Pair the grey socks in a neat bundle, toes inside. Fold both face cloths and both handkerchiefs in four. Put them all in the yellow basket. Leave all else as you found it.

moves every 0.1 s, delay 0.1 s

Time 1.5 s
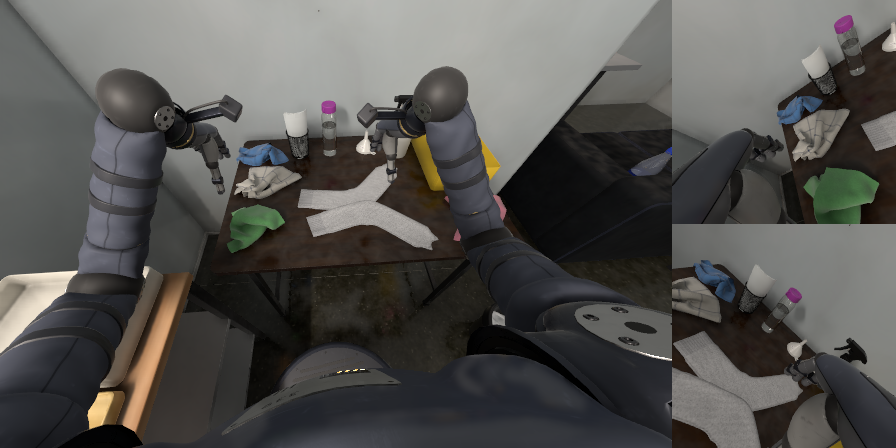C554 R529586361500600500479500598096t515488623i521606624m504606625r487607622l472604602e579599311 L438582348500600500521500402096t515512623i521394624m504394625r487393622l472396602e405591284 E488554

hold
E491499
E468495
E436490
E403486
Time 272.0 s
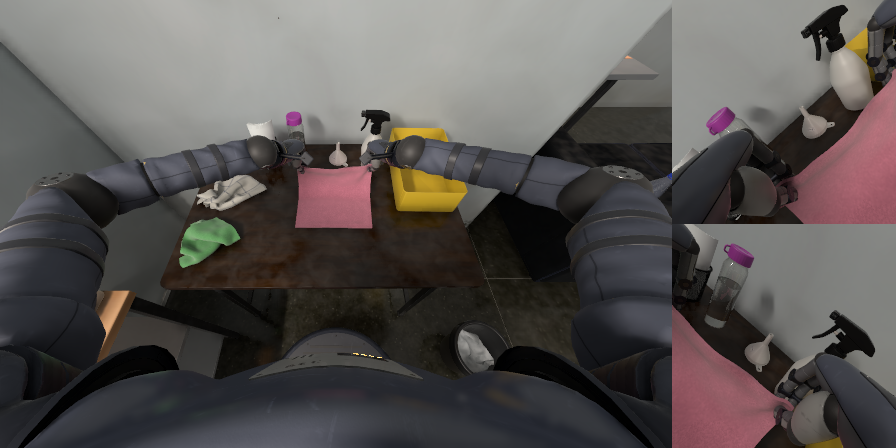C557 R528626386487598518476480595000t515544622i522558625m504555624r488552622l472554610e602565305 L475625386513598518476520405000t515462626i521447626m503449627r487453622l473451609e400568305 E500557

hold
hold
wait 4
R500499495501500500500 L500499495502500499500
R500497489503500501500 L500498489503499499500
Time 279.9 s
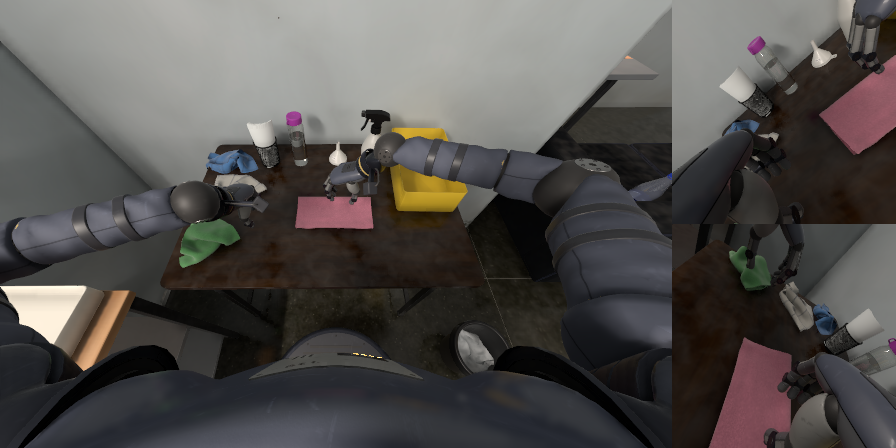C557 R505630358500600501404500528044t515517624i521576625m504576625r488576622l473579610e594566310 L445623338500600502497502400040t515480624i521426625m504426625r487425622l472423609e373566275 E500557

R490508504500484500500 L495500499499498500500
R492507503500487500500 L496500499
R494505503500490500500e486503504 L497500499500499500500
R497503501e492500503
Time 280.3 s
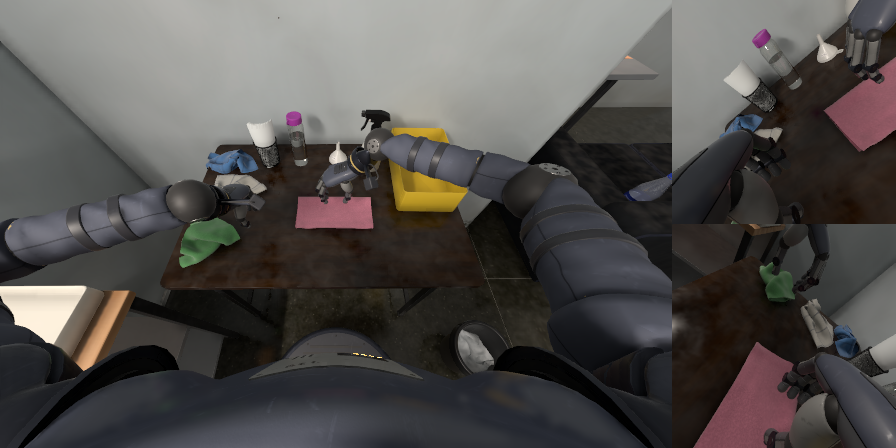C557 R500633360500600500400500505044t515517624i521576625m504576625r488576622l473579610e585571313 L443623338500600500500500400040t515480624i521426625m504426625r487425622l472423609e372566274 E500557

R499501500500499500500e498500501
hold
hold
R500503501
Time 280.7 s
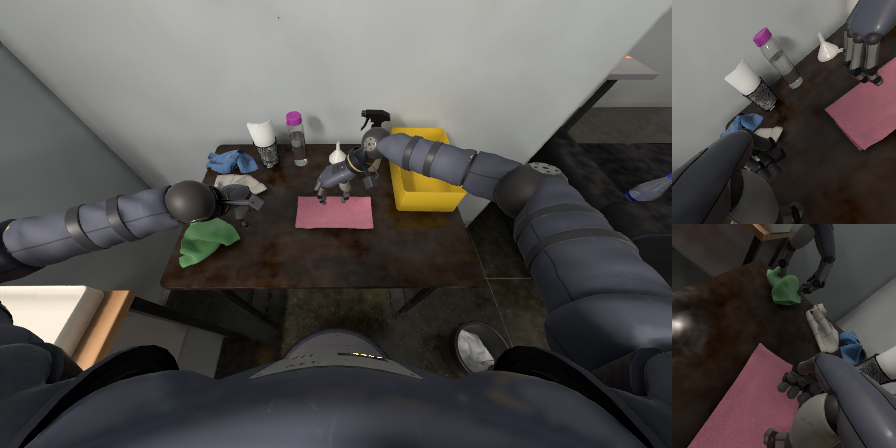C557 R499634360500600500400500500044t515517624i521576625m504576625r488576622l473579610e583571314 L442623338500600500500500400040t515480624i521426625m504426625r487425622l472423609e372565273 E500557

R500508501t500497500i500503500m500503500r500503500l500503500
R500512501
R500515501r500503500
R500517501m500501500
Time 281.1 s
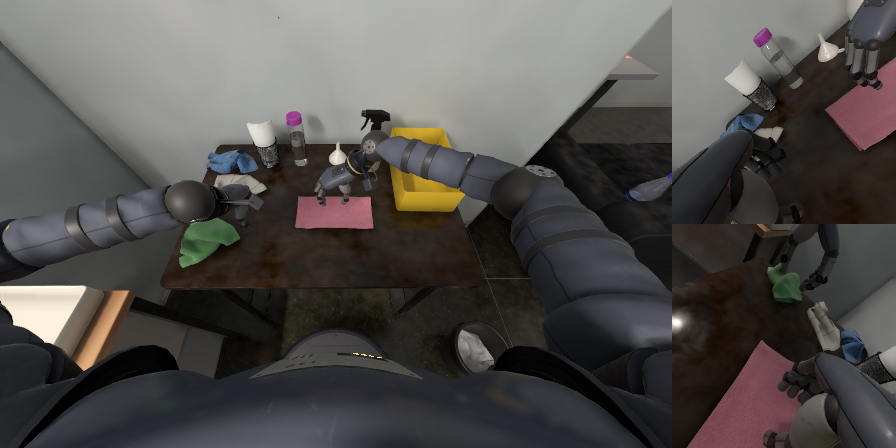C557 R499638361500600500400500500048t515515624i521579625m504579625r487579622l473581610e581574313 L442623338500600501500501400040t515480624i521426625m504426625r487425622l472423609e372565273 E500557

R500516501
R500513501
R499509500
R500505500
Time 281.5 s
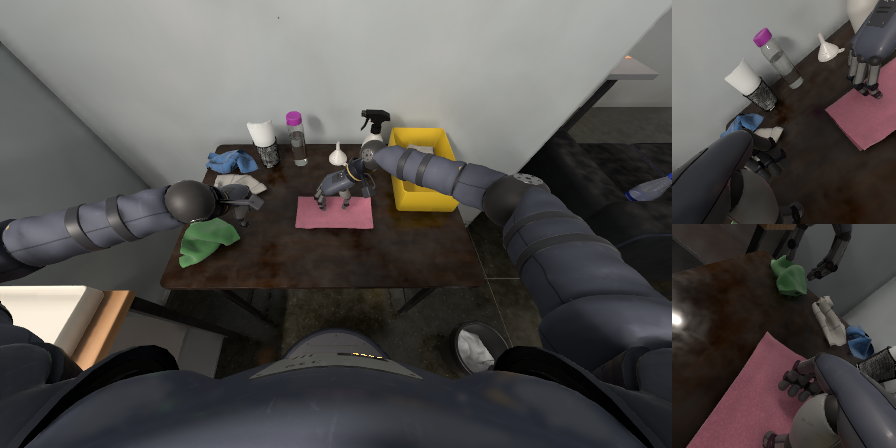C557 R499644361500600500400500500049t515515624i521579625m504579625r487580622l473582610e580577313 L442623338500600501500501400040t515480624i521426625m504426625r487425622l472423609e372565273 E500557

hold
R500500500
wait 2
R500503500
R500506500
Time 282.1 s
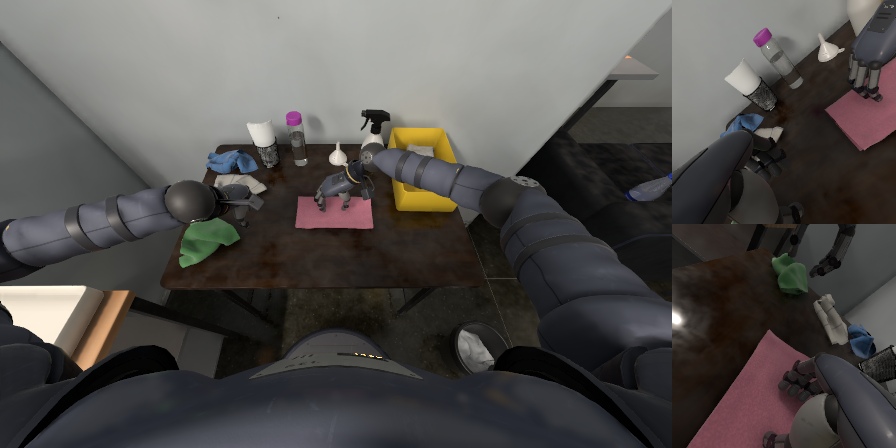C557 R499646361500600500400500500049t515515624i521579625m504579625r487580622l473582610e579578312 L442623338500600501500501400040t515480624i521426625m504426625r487425622l472423609e372565273 E500557

R500508500
R500507500
R500506500
R501506500500500500500
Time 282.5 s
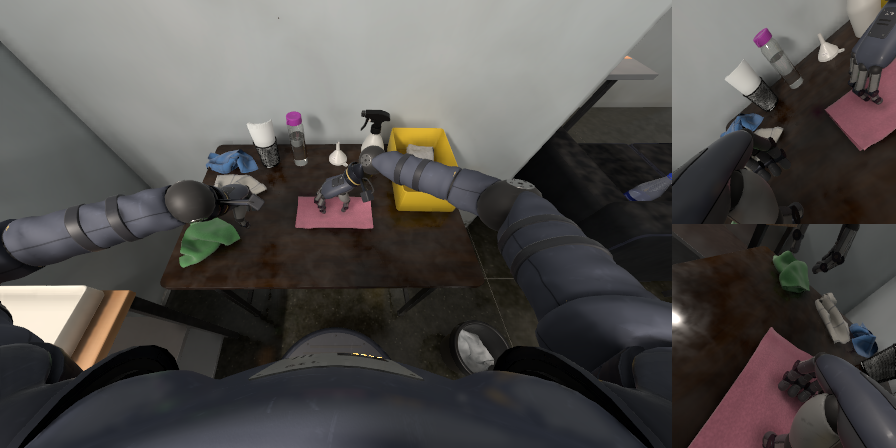C557 R499648362500600500400500500049t515514624i521578625m504579625r487580622l473582610e578579312 L442623338500600501500501400040t515480624i521426625m504426625r487425622l472423609e372565274 E500557

R501505500i500501500
Rm500501501
Rt501500500m500502501
Ri499502500
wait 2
Rt500503500i500499500m500499500r500494500l500494500
R501504499t500510499i500495500m500498500
Rt501516498i500492499m500496499
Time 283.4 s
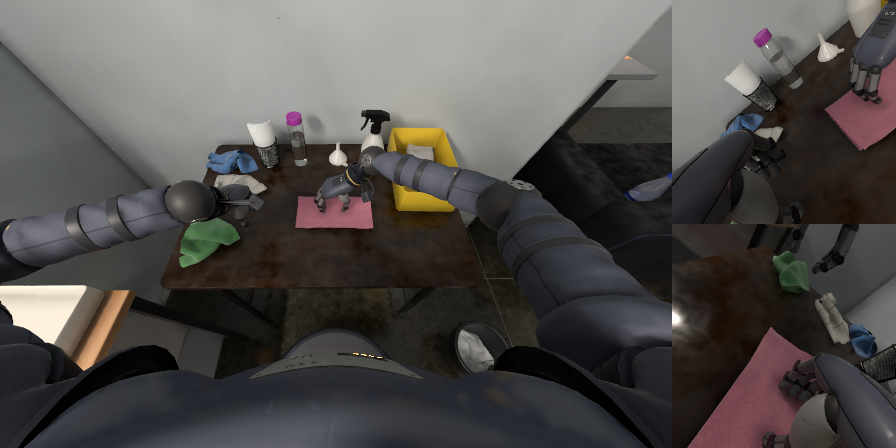C557 R499648362500600500400500500049t515514624i521579625m504579625r488579622l473580610e579579312 L442623338500600501500501400040t515480624i521426625m504426625r487425622l472423609e372565274 E500557

Rt501518497i500491499m500495499r500497500l500498500
R501504500t501514497i500491499m500494499r500496500l500497500
R501504500t501510498i500492499m500494500r500495500l500495500
Ri500493499m500495500r500495500l500495500
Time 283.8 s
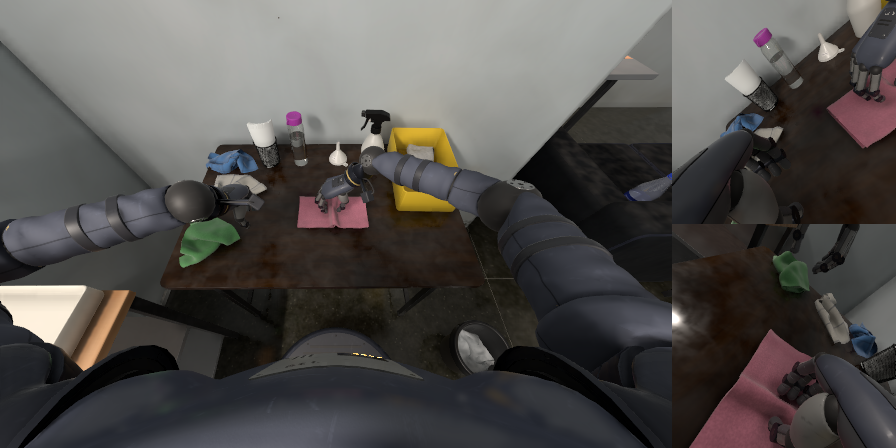C557 R499648361499600500400499500024t516533621i521570624m504573624r488572622l473574610e579579312 L442623338500600501500501400040t515480624i521426625m504426625r487425622l472423609e372565273 E500557

Rt500505499i500493499m500495500r500495500l500495500
Rt500505499m500496500r500496500l500496500
R501504499t500505499i500495500m500496500r500496500l500496500
Rt500505499i500495500m500497500
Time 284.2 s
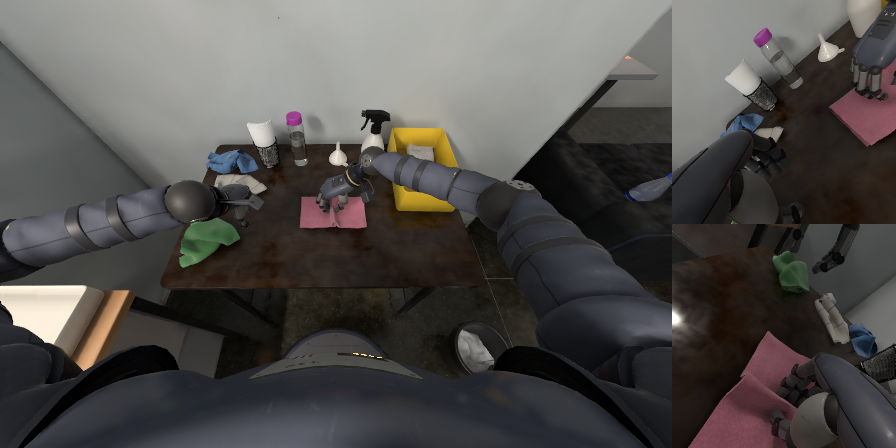C557 R499648361499600500400499500015t516536621i521565624m504567624r488566622l472568610e579579312 L442623338500600501500501400040t515480624i521426625m504426625r487425622l472423609e372565273 E500557

Rt500505499i500495499m500497500r500497500l500497500
Rt500506499i500494499m500496500r500497500l500497500
R502505500
Rt501507498m500496500r500498500l500498500
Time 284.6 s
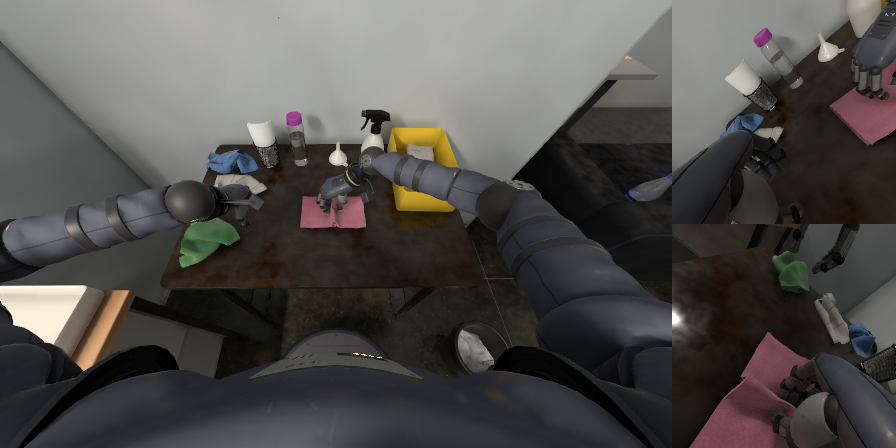C557 R499648362499600500400499500010t516538622i521562624m504564624r488562622l472564610e578579312 L442623338500600501500501400040t515480624i521426625m504426625r487425622l472423609e372565274 E500557

Ri500494499m500496500r500498500l500498500
Rt501507498r500498500
Rt500508498r500498500l500498500
R502504499i500493498m500496499r500498500
Rt500509497r500498500l500498500
Rm500496499r500498500
Ri499493498
hold
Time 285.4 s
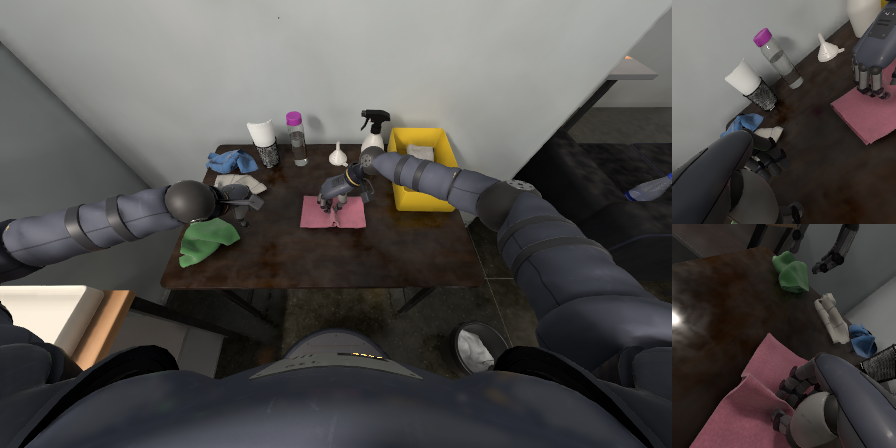C557 R499648361499600500400499500008t516539622i520561624m504561624r488558622l472560610e579579312 L442623338500600501500501400040t515480624i521426625m504426625r487425622l472423609e372565274 E500557

hold
Rt501509497i500492498
R502503500r500499500l500499500
R502500500m501496499
R501496500
R501491499t501510497r500499500
R501486499
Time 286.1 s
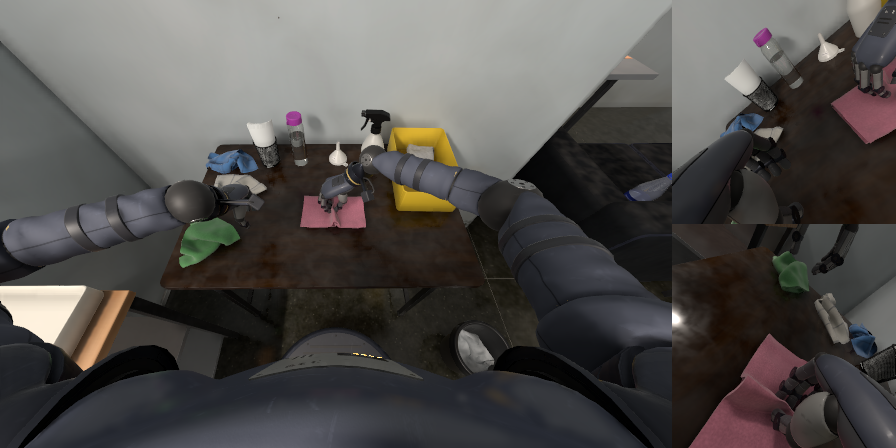C557 R499647361500600500400500500006t516539622i521561625m504560624r488558622l472559610e579579312 L442623338500600501500501400040t515480624i521426625m504426625r487425622l472423609e372565273 E500557

R500483500i500492498r500499500l500499500
R500481500m500496499r500498499
R500480500499500499500i499491497
R501479500t500511496l500499500
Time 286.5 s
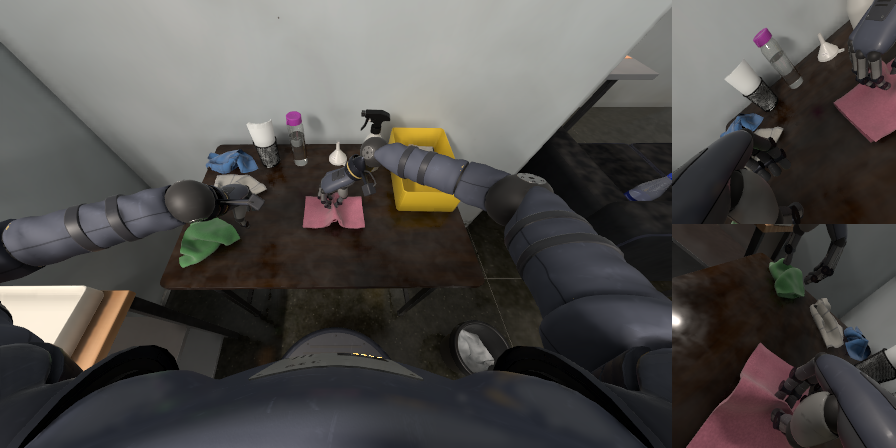C557 R499639361500600500400500500006t516539623i521560625m505559624r487556622l472558610e581574313 L442623338500600501500501400040t515480624i521426625m504426625r487425622l472423609e372565273 E500557

R501479500i499491497r500499500
R502478500500501500500e506486502
R502476500500502500500e507485502
R503476500500502500500e508486501
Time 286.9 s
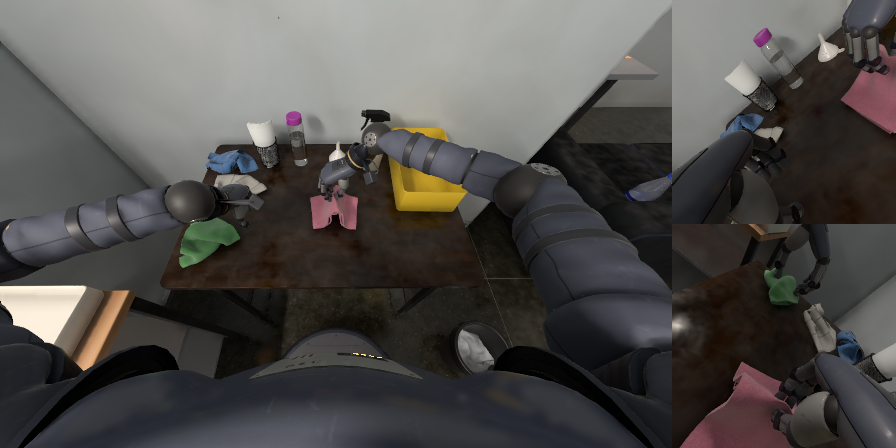C557 R500629361501600500400501502006t516539623i521560625m504559625r487555621l472557610e584569314 L442623338500600501500501400040t515480624i521426625m504426625r487425622l472423609e372566273 E500557

R504475500499503500500m500496499e509486500
R505474500499504500500
R504475500500504500500
R504478500500504500500r500499500l501499500
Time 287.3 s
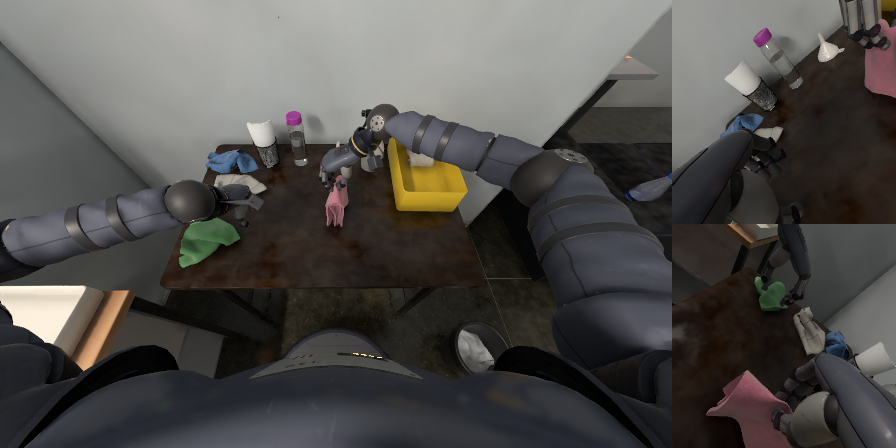C557 R502618361501600499400501506005t516539623i521560625m504559625r487555621l472557610e588562314 L442623338500600500500500400040t515480624i521426625m504426625r487425622l472423609e372565273 E500557

R503483500500503500500i500491497
R502489500500502500500t501512496
hold
hold
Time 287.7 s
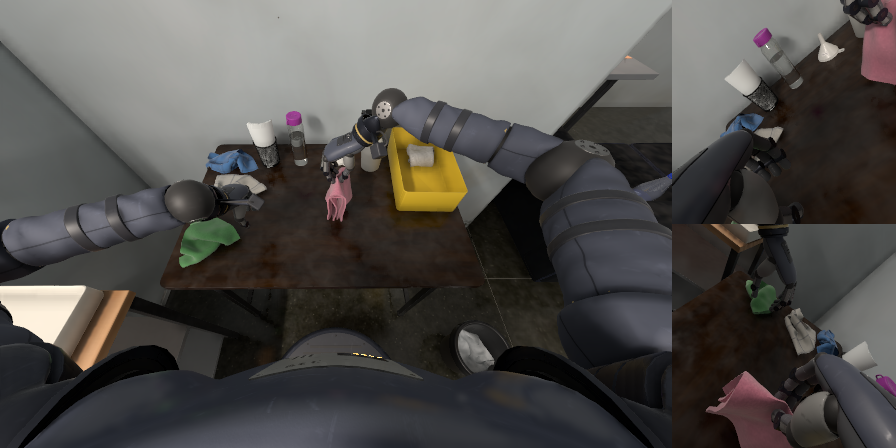C557 R503611361501600499401501511005t515539623i521560625m504559625r487554622l473556610e589560314 L442623338500600501500501400040t515480624i521426625m504426625r487425622l472423609e372565273 E500557

Ri499490497m500496498
hold
hold
Rm500495498r500499500l500499500
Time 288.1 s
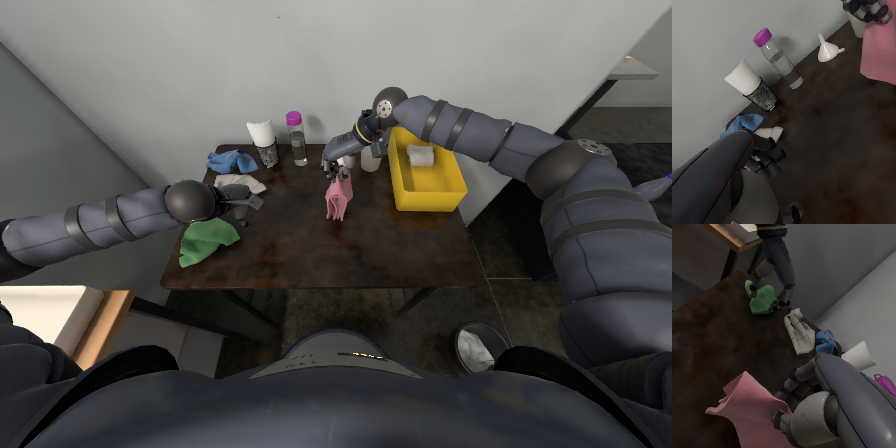C557 R503611361501600499401501511005t515539623i521560625m504559625r487554622l473556610e589560314 L442623338500600501500501400040t515480624i521426625m504426625r487425622l472423609e372565273 E500557

hold
hold
hold
hold
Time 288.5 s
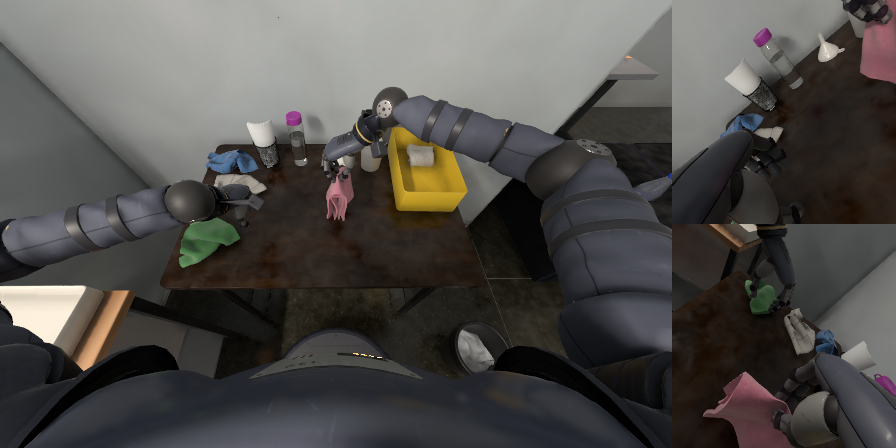C557 R503611361501600499401501511005t515539623i520560625m504558625r487554622l473555610e589560314 L442623338500600501500501400040t515480624i521426625m504426625r487425622l472423609e372565273 E500557

hold
hold
hold
hold
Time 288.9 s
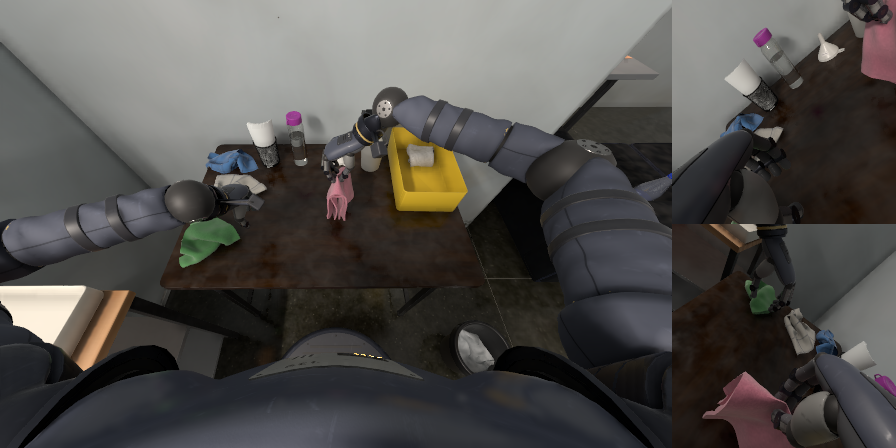C557 R503611361501600499401501511005t515539623i520560625m504558625r487554622l473555610e589560314 L442623338500600501500501400040t515480624i521426625m504426625r487425622l472423609e372565273 E500557

hold
hold
hold
R505495500500503500500
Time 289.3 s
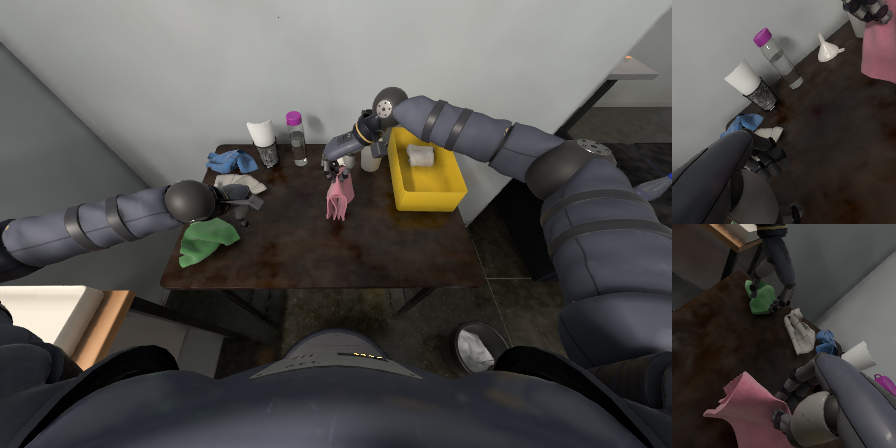C557 R503611361501600499401501511005t515539623i520560625m504558625r487554622l473555610e589560314 L442623338500600501500501400040t515480624i521426625m504426625r487425622l472423609e372565273 E500557

R511490500500506500500
R517484501500509501500
R521481501500511501500t502513495e521486491
R524479502500513500500
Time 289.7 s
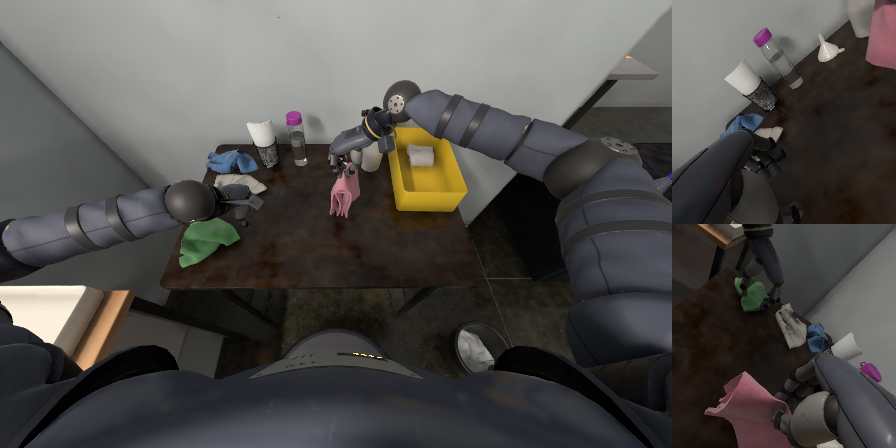C557 R510605362500600499403500524005t515539623i520559625m504558625r487554622l473555610e597556311 L442623338500600501500501400040t515480624i521426625m504426625r487425622l472423609e372565273 E500557

R525480502500514500500
R526482502500515500500
R527483503500515500500
R526486503500514500500
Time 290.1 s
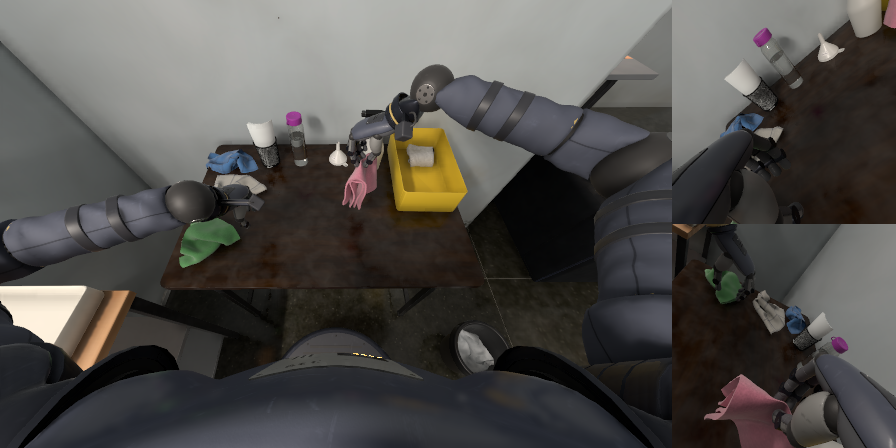C557 R521597363500600500411500545004t514539623i520559625m504558625r487554622l473555610e606551305 L442623338500600500500500400040t515480624i521426625m504426625r487425622l472423609e372565273 E500557

R526490503500514500500
R527493504500515499500e517491487
R528496504500515499500e516492486
R528497504500515500500i500491497e515495486
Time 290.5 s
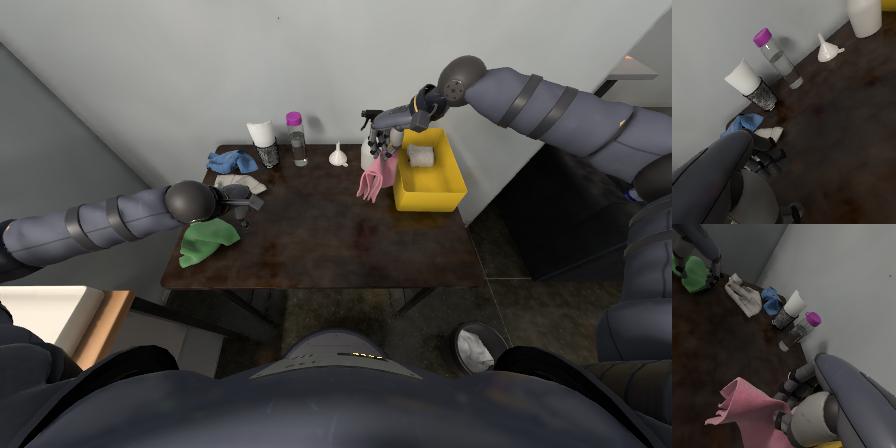C557 R533594364500600500423500564004t513539623i520559625m504558625r487554622l473555610e614547299 L442623338500600501500501400040t515480624i521426625m504426625r487425622l472423609e372566273 E500557

R529498505500515500500e514496486
R529497506500515500500
R529497507500516500500
R529498507500516499500
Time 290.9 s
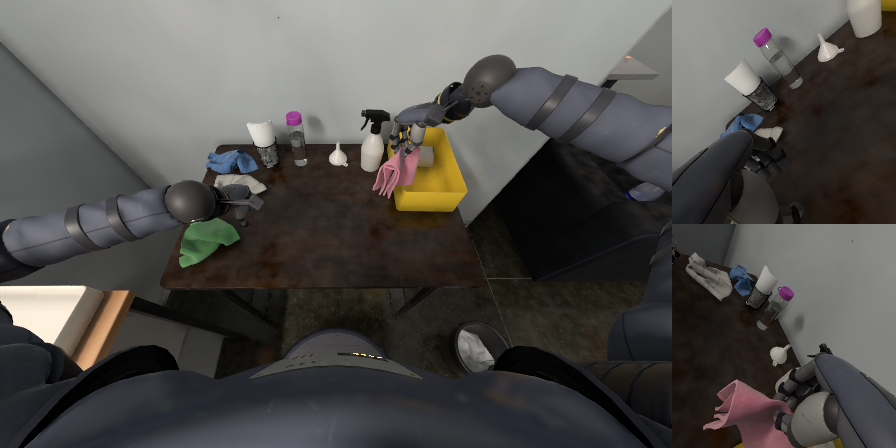C557 R546592367499600500440500580004t513539623i521558625m504558625r487554622l473555610e619546293 L442623338500600500500500400040t515480624i521426625m504426625r487425622l472423609e372565273 E500557

R529498506500515499500
R529498506500515500500
R528499506500515500500
R526499506500514500500
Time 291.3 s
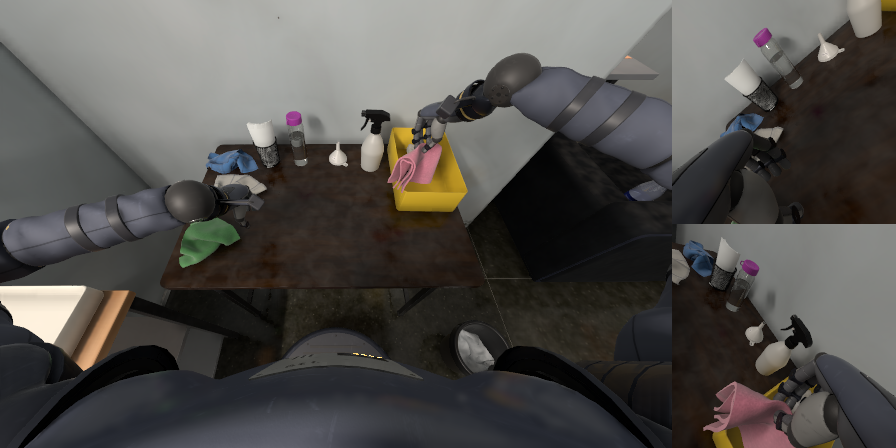C557 R559592370500600500461500592004t512539623i521558625m504558625r487554622l473555610e623546288 L442623338500600501500501400040t515480624i521426625m504426625r487425622l472423609e372565273 E500557

R524499506500513500500
R522500506500513499500r500499500
R521501506500513499500e502497497
R520508506500513500500e502498497
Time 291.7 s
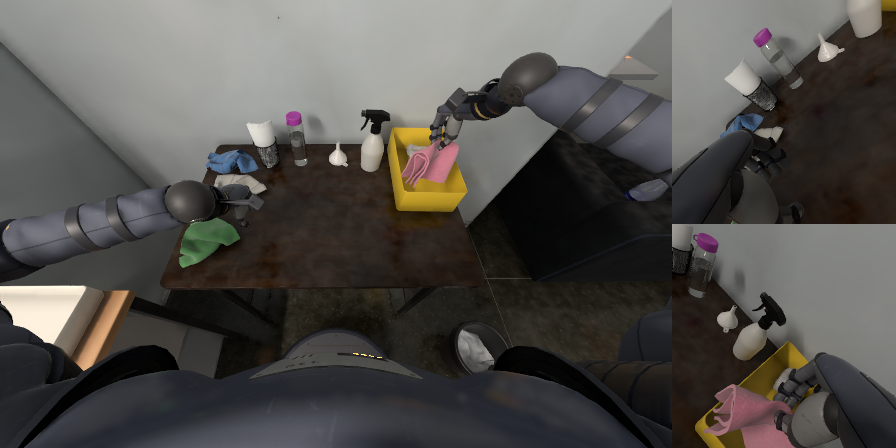C557 R569592372500600500480500598004t512540623i521558625m504559625r487553622l473555610e625545286 L442623338500600501500501400040t515480624i521426625m504426625r487425622l472423609e372565273 E500557

R519516505500512500500
R517523504500511500500
R515527504500510500500
R509527503500507499500
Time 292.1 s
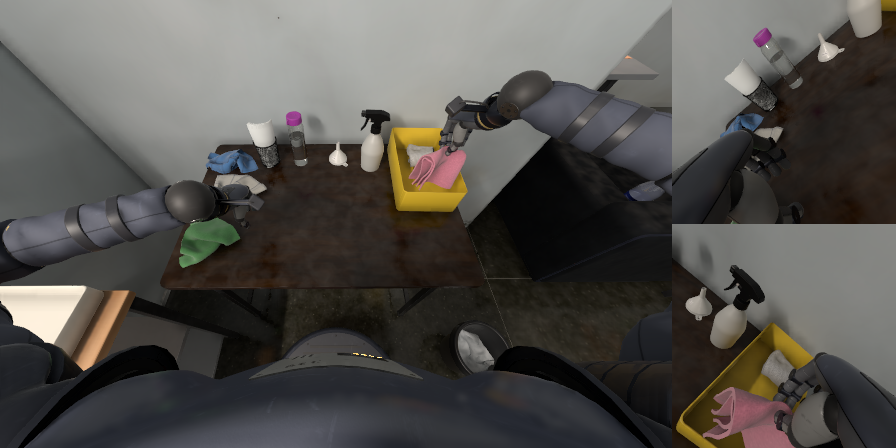C557 R577601374500600500497500600003t511540623i521557625m504559625r487553622l473555610e626548285 L442623338500600501500501400040t515480624i521426625m504426625r487425622l472423609e372565273 E500557

R503525501
R500524500501501500500
R501523500
R501521500
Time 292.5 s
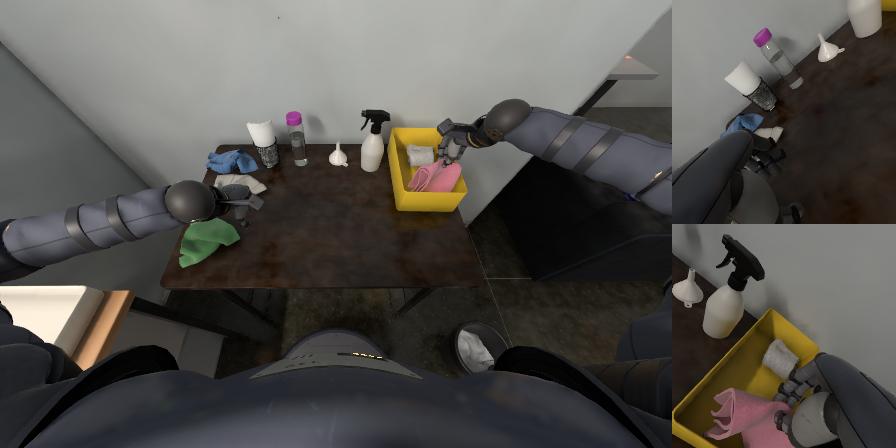C557 R578612375500600500500500600003t511540623i521557625m504559625r487553622l473555610e625552285 L442623338500600501500501400040t515480624i521426625m504426625r487425622l472423609e372565273 E500557

R500519500t505513496
R499516499
R499511499
R500505500i499492497m500494498l500499500
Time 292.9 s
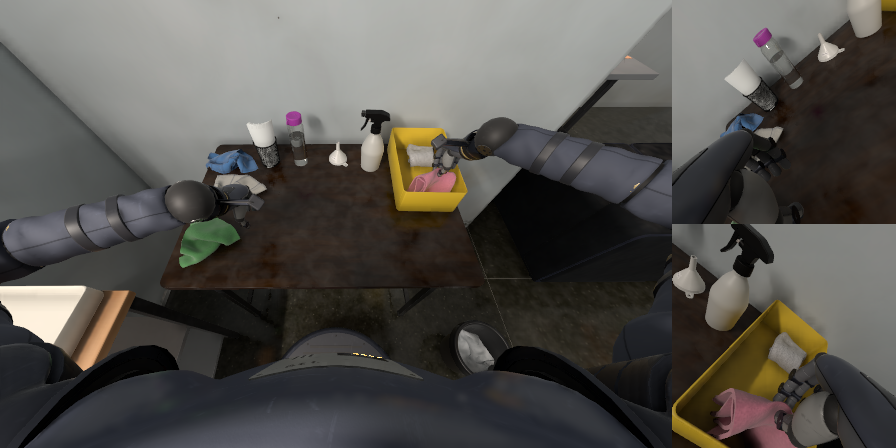C557 R578619375500600500500500600003t511540623i521557625m504559625r487553622l473555610e625555286 L442623338500600501500501400040t515480624i521426625m504426625r487425622l472423609e372565273 E500557

hold
Ri499491497r500499500
hold
hold
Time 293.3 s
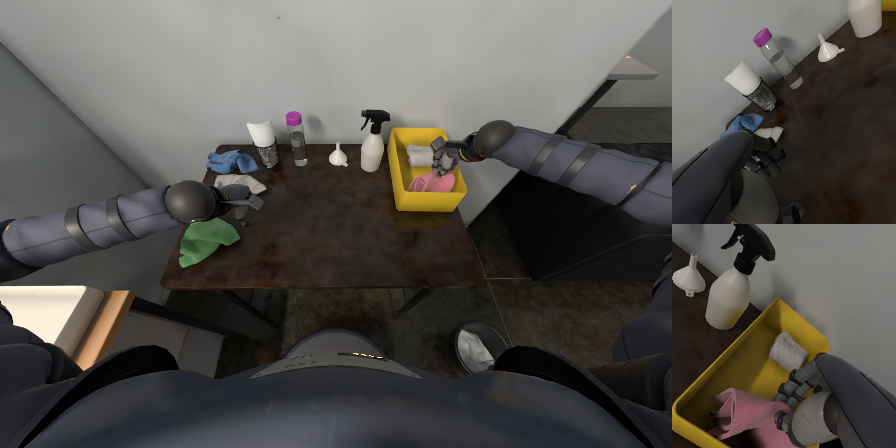C557 R578620375500600500500500600003t511540623i521557625m504559626r487553622l473554610e625555286 L442623338500600501500501400040t515480624i521426625m504426625r487425622l472423609e372565273 E500557

Rt506514495
Rl500499500
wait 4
R500503505499500500500e496497506
R500507510498500500500
R500510515498500500500
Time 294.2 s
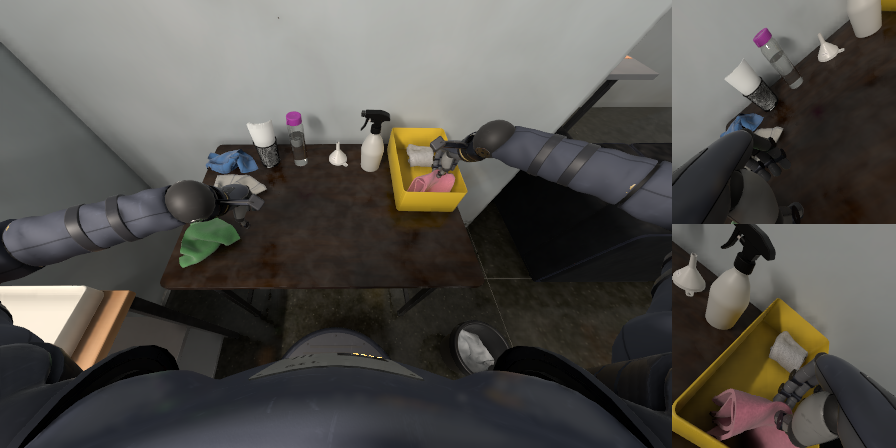C557 R578621376500600499500501600003t511540623i521557625m504559626r487552622l473553610e623555288 L442623338500600501500501400040t515480624i521426625m504426625r487425622l472423609e372565273 E500557

R500513518498501500500
R500515521498500500500
R500517522498500500500
R500519522498500500500
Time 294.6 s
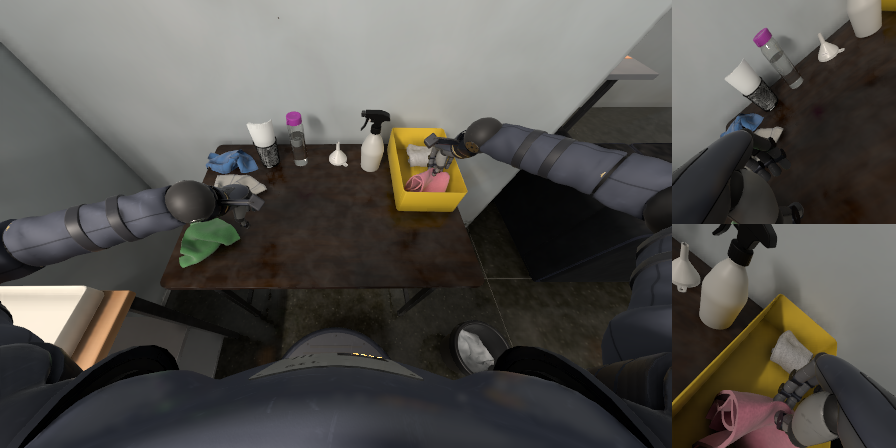C557 R578626383500600496500504600003t511540623i521557625m504559626r487552622l473553610e618557293 L442623338500600501500501400040t515480624i521426625m504426625r487425622l472423609e372565273 E500557

R500519521
R500519520499500500500
R500519520498501500500
R500518519498501500500
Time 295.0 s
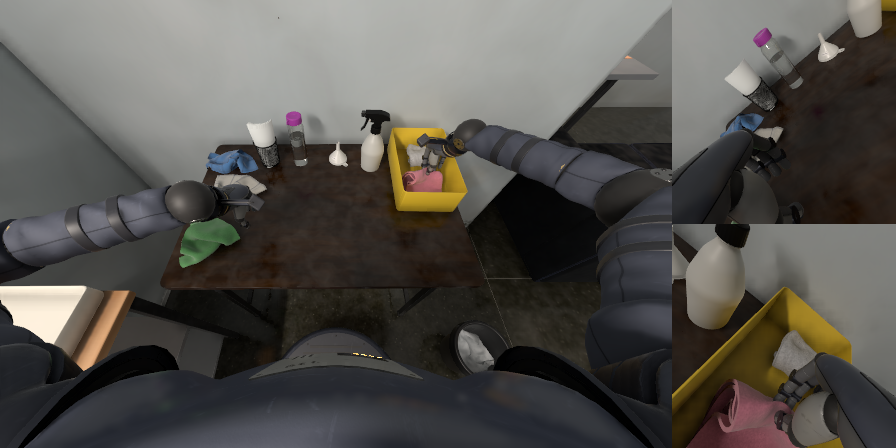C557 R578635393499600493500507600003t511540623i521557625m504558625r487552622l473553610e609562301 L442623338500600501500501400040t515480624i521426625m504426625r487425622l472423609e372565273 E500557

R500516518499500499500
R500513514499500499500
R500510510499500500500
R501505505
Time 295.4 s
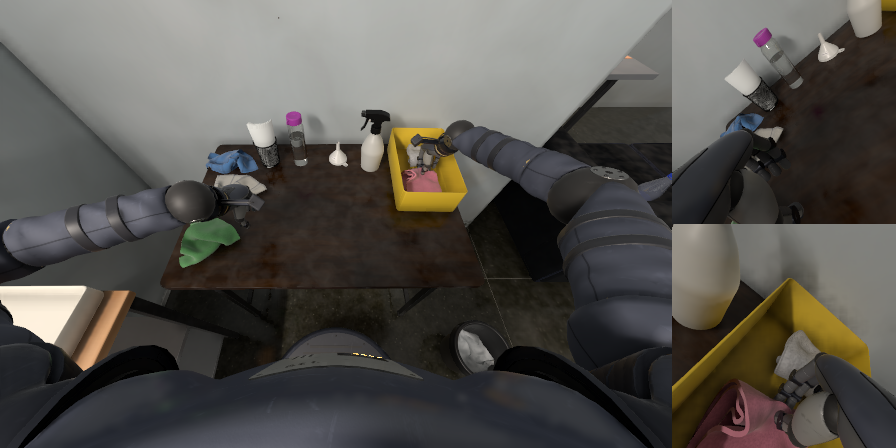C557 R578642400500599490500510599003t511540623i521557625m504558625r487552622l473553610e599567307 L442623338500600501500501400040t515480624i521426625m504426625r487425622l472423609e372565273 E500557

R500502501
hold
hold
R501502502
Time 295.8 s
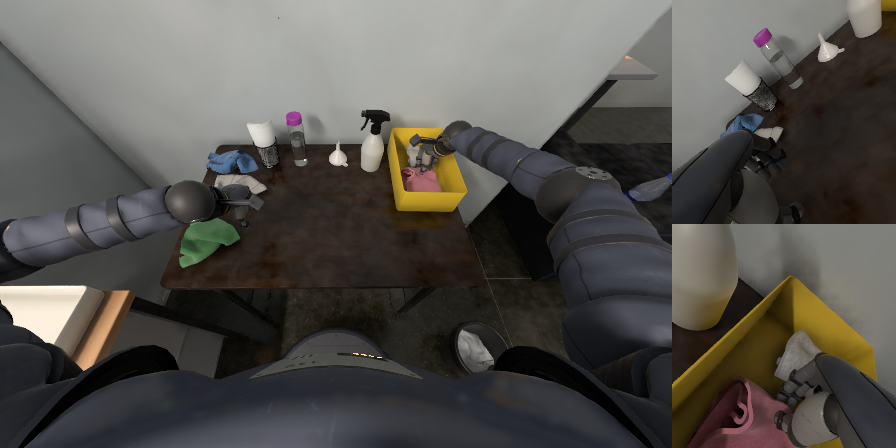C557 R578643402500599489500511599003t511540623i521557625m504558625r487552622l473553610e597568308 L442623338500600501500501400040t515480624i521426625m504426625r487425622l472423609e372565273 E500557

R501503504501500500500
R501503505502500500500
R501503505502500499500
R501504505502500499500
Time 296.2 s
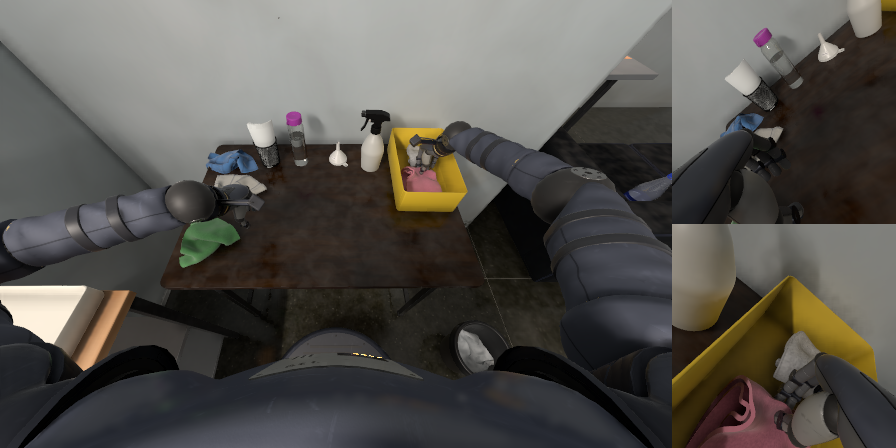C557 R578644403500600491500509600003t511540623i521557625m504558625r487552622l473553610e595569309 L442623338500600501500501400040t515480624i521426625m504426625r487425622l472423609e372566273 E500557

R500504504
R500503503501500500500
hold
hold
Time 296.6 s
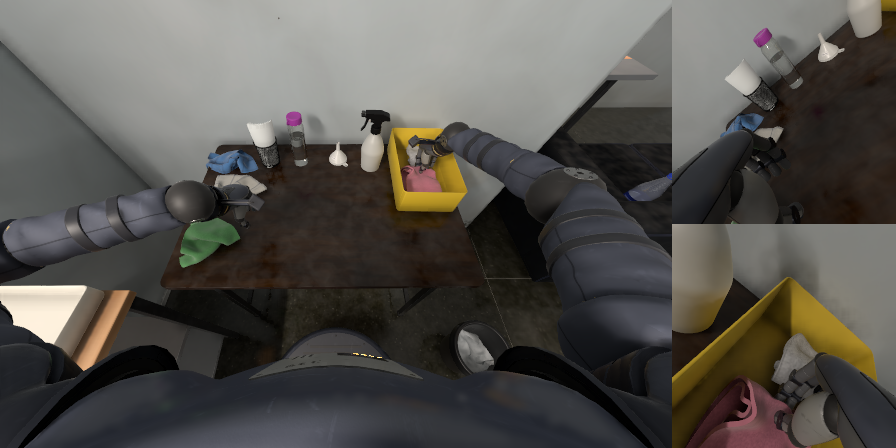C557 R578644405501600493500507600003t511540623i521557625m504558625r487552622l473553610e594570310 L442623338500600501500501400040t515480624i521426625m504426625r487425622l472423609e372566274 E500557

hold
R500501501t505512496i500493497m500496498r500501500l500502500
R500499502t504501499i500501499m500502499r500508501l499508500
R501496503t504489501i500509500m500509500r500511500l500510500
R500492503t503485501i500511500m500510500r500515500l500511500
